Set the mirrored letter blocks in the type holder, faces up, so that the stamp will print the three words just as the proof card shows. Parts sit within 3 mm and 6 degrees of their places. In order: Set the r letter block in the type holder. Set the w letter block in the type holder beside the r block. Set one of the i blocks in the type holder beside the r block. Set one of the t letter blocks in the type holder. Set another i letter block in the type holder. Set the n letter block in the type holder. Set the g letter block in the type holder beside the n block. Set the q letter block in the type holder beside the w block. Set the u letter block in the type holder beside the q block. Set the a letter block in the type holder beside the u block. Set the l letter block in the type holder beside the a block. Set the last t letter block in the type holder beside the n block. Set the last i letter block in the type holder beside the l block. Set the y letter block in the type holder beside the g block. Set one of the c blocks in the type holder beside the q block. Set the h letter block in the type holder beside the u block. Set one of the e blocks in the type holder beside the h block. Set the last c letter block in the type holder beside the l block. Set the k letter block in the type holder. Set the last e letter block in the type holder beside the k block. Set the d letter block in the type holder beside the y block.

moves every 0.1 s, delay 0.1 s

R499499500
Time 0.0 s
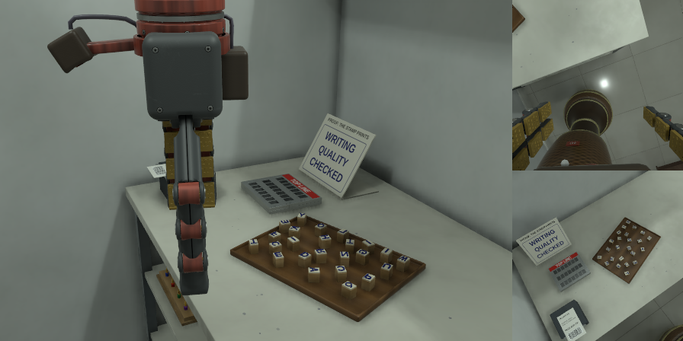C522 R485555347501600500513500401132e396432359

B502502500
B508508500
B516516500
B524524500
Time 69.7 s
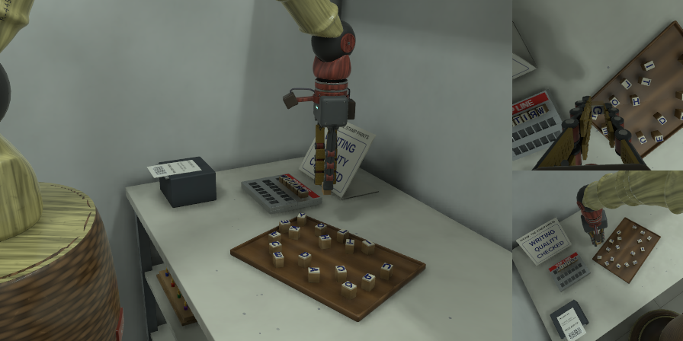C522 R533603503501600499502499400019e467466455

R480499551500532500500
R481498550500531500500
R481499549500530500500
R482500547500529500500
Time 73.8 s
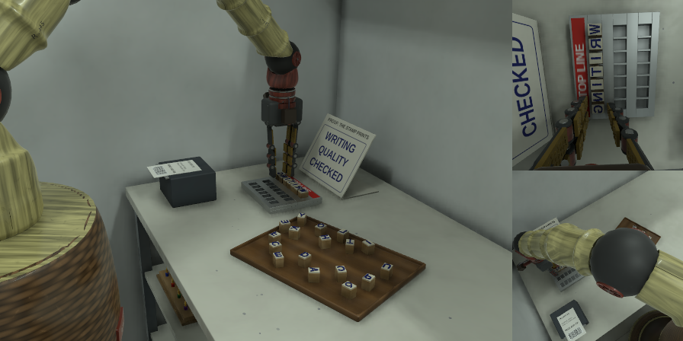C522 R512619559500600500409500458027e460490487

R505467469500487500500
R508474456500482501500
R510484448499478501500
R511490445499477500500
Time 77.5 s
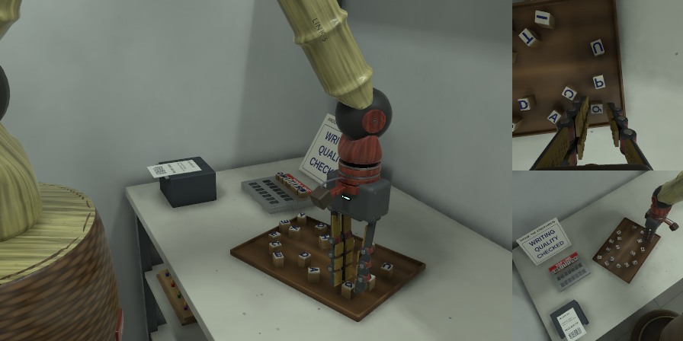C522 R537621436500600500565500424028e477467423

hold
hold
hold
hold
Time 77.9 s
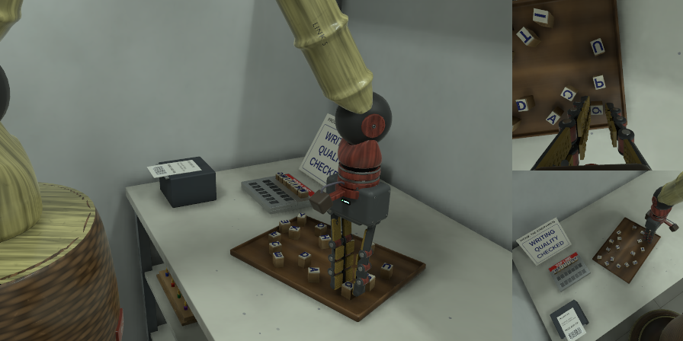C522 R537622436500600500565500424021e477467423

hold
hold
R499494499
R499485499
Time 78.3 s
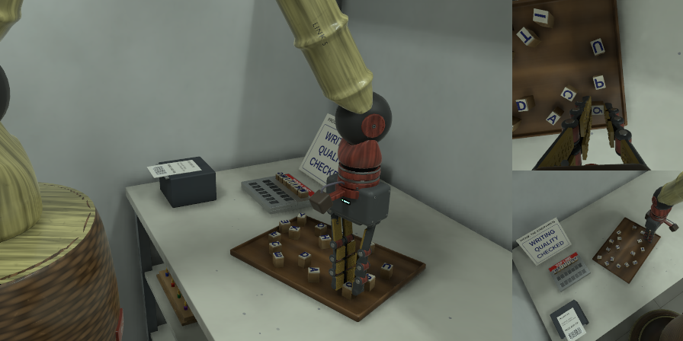C522 R537622436500600500565500424019e477467423

R498474503500502500500
R496464512500507500500
R493462525500515500500
R490469539500523501500
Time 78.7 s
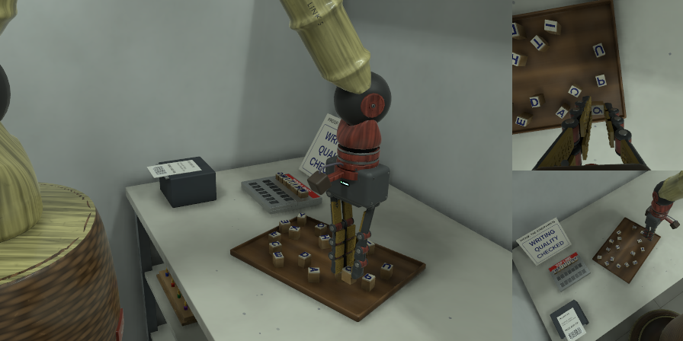C522 R537613438501600500562500421019e472462424

R488480549500529501500
R488488553500531501500
R487493554500532500500
R486496554501532500500
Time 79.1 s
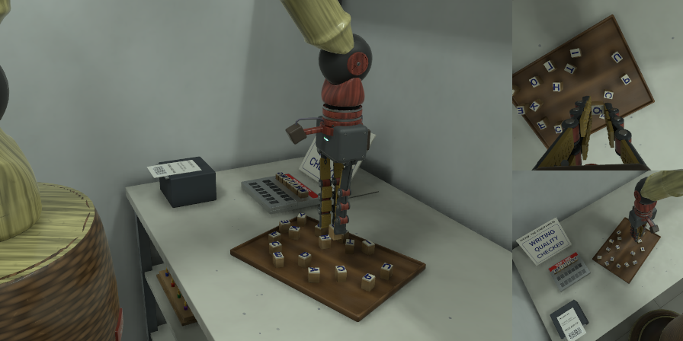C522 R532603458500600499527499404019e465457432

R486498554501532500500
R486499554501533500500
R486499554501533500500
R486499554501532500500
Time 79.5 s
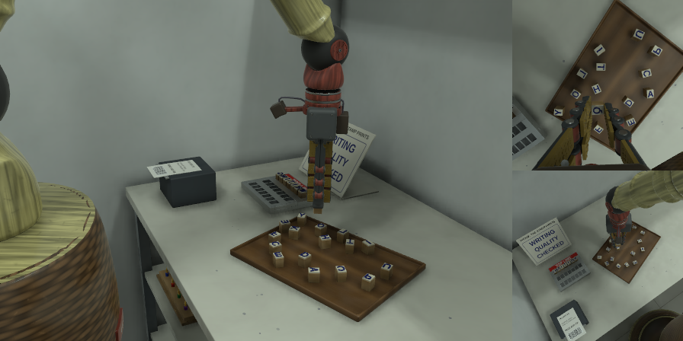C522 R526603481500600499480499402019e463459444

R487499553501532500500
R488501551501531499500
R488502548501529499500
R488503545501527500500
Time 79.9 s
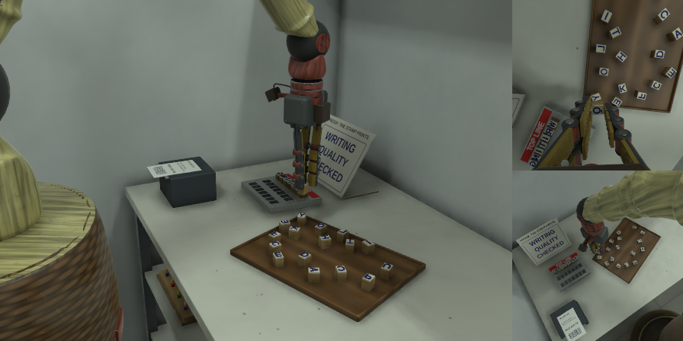C522 R521603504500600499438499421019e461463455

R489505540501524500500
R491509535501521500500
R493513528501517499500
R495516519501512499500
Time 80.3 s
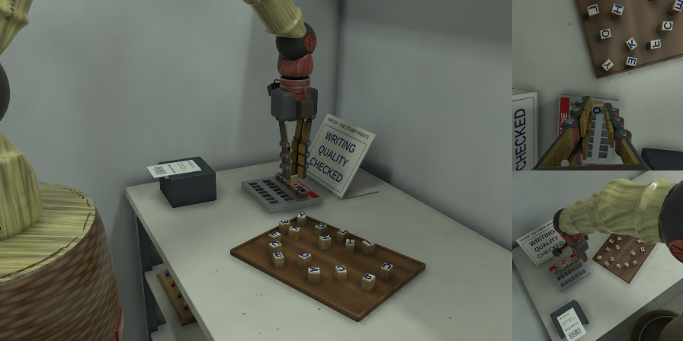C522 R517606522500600499415499448019e460469466

R496516510501507500500
R498513502
R499508499
hold
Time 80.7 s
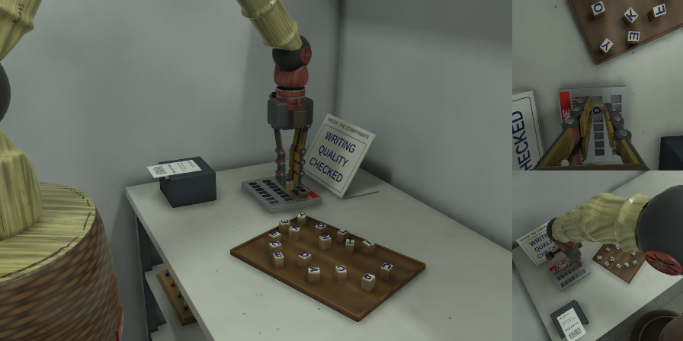C522 R515613528500600499409500459019e461474470

hold
hold
hold
hold
R500500499
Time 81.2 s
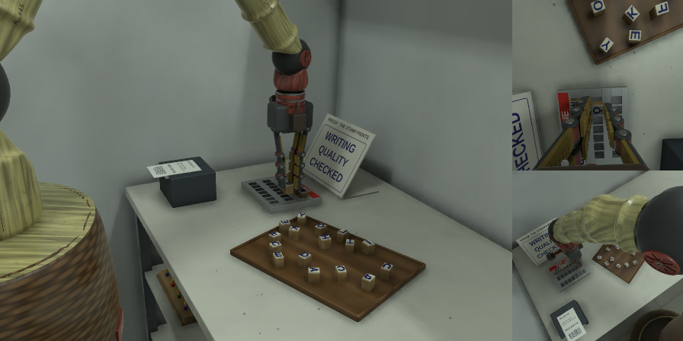C522 R515614527500600500409500459019e462475470

R501503499
R501504499
R500504499
R499503499501500499500
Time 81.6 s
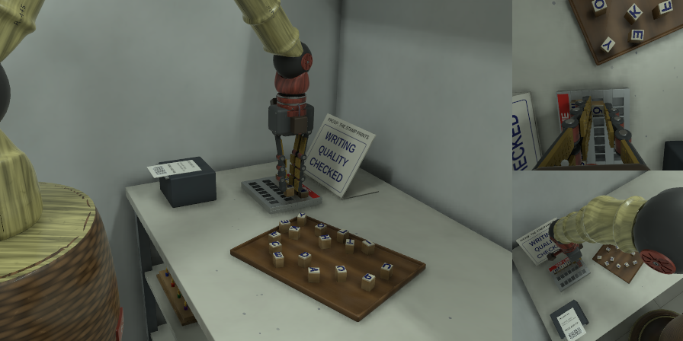C522 R516616528500600499409500459019e462476471

R499504499
R499503498
R499504498
R499504499
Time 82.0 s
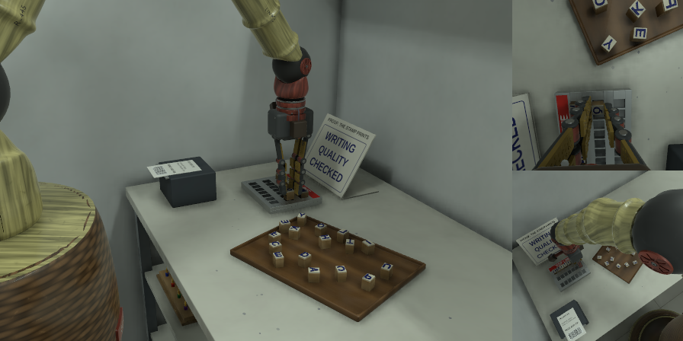C522 R516618527501600500409501459019e463477471

R499503499
R499502499
R499501499
hold
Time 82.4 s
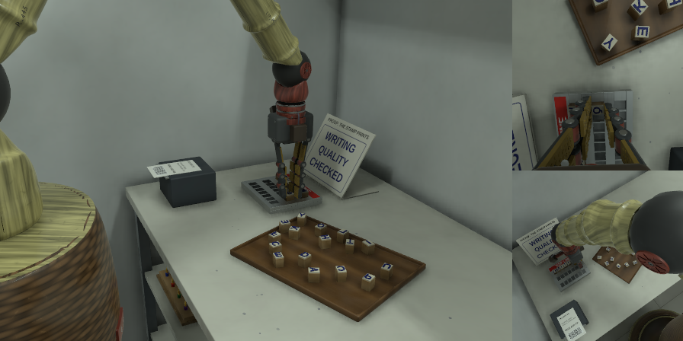C522 R516621527500600500409500459019e463478472

hold
R499499499500500500514
R499499499500500500505
hold
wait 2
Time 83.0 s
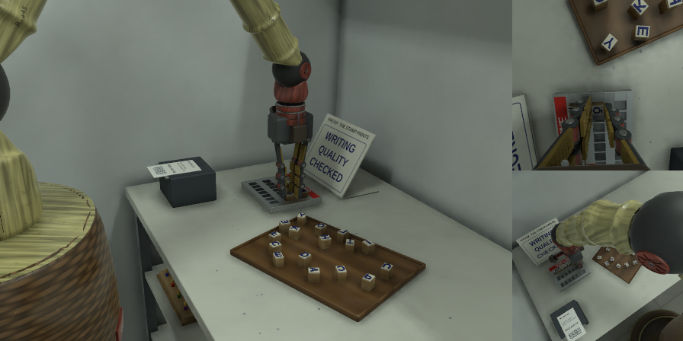C522 R516621527500600500409501459020e463478472

hold
R499494499
R499486499
R501475495500499500504
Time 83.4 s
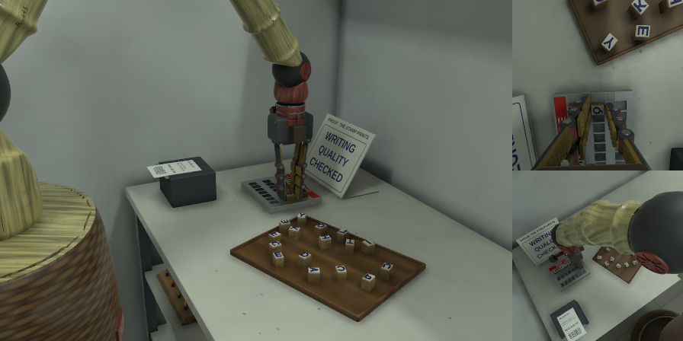C522 R516621527500600500409500459024e463478472

R505466487500497500500
R511466476500495500500
R518473464500493501500
R522483456500491501500
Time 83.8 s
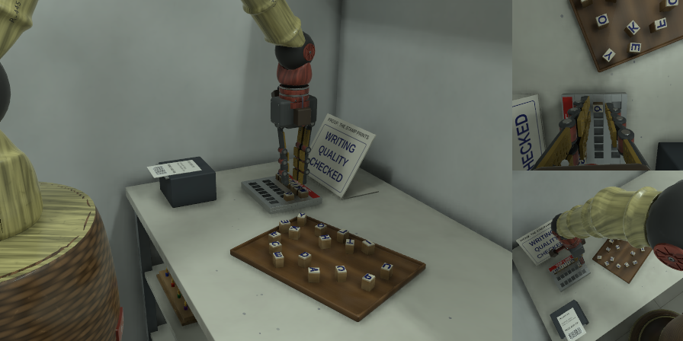C522 R518609523501600500411501455024e461470466

R524490452500490500500
R524494451499490500500
R524496452499490500500
R524497452499490500500
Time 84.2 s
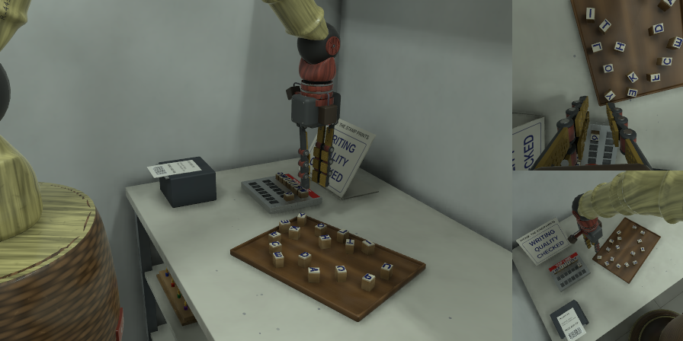C522 R528604503500600501418501443028e465466455

R523498451499489500500
R523498451500489500500
R524499452500490499500
R523500454499491499500
